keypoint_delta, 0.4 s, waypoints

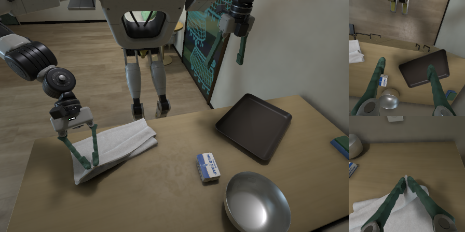R -214 474 232, 39 65 -65, -86 0 -52, 4. L 211 318 584, 0 100 0, 96 0 28, 124. Camera 1429, 5 73 68, 100 -7 0

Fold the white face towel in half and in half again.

R451481539497501498505501503 L500500500499500499499501499
